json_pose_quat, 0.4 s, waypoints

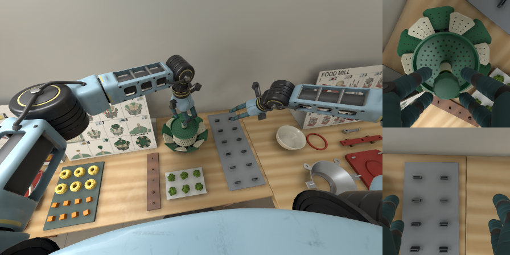R 495 -320 174, 42 2 -91, 4 -100 0, 112, tips 18 -66 131, 19 65 131, -19 65 132, -19 -65 131. L 492 -37 203, -1 -1 -100, -83 -55 1, 34, tips 18 25 131, 19 -25 131, -19 -25 131, -19 25 131. Base. Head -9 57. Camera 123 -13 697, 53 -8 -84, -15 -99 0
{"right": {"position": [0.495, -0.320, 0.174], "rotation": [0.004, -0.976, -0.020, -0.217], "gripper": 0.112, "thumb": [0.018, -0.066, 0.131], "index": [0.019, 0.065, 0.131], "middle": [-0.019, 0.065, 0.132], "ring": [-0.019, -0.065, 0.131]}, "left": {"position": [0.492, -0.037, 0.203], "rotation": [0.006, 0.882, -0.472, -0.004], "gripper": 0.034, "thumb": [0.018, 0.025, 0.131], "index": [0.019, -0.025, 0.131], "middle": [-0.019, -0.025, 0.131], "ring": [-0.019, 0.025, 0.131]}, "base": [0.000, 0.000, 0.000], "head": [-0.152, 0.998]}

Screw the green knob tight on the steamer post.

{"right": {"rotation": [0.003, -0.976, -0.020, -0.217], "index": [0.019, 0.066, 0.132], "middle": [-0.019, 0.066, 0.131], "ring": [-0.019, -0.066, 0.132]}, "left": {"position": [0.492, -0.037, 0.204], "rotation": [0.002, 1.000, 0.026, -0.005]}, "head": [-0.150, 0.998]}
